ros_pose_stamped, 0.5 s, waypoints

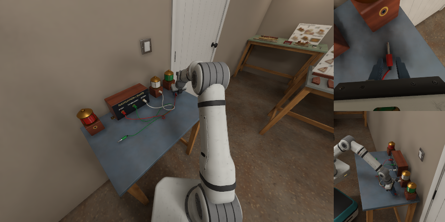R 761 133 21, 42 16 -89, 35 -94 0, 29. Base. Camera 5 156 564, 71 5 -70, 7 -100 0
pose: {position: {x: 0.7614, y: 0.1330, z: 0.0211}, orientation: {x: -0.957, y: -0.172, z: -0.229, w: 0.041}}
gripper: {position: 0.0295}
base: {forward: 0.0000, left: 0.0000, turn_left: 0.000}

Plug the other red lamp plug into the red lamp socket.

pose: {position: {x: 0.7612, y: 0.1331, z: 0.0157}, orientation: {x: -0.957, y: -0.172, z: -0.229, w: 0.041}}
gripper: {position: 0.0004}
base: {forward: -0.0001, left: 0.0000, turn_left: 0.000}
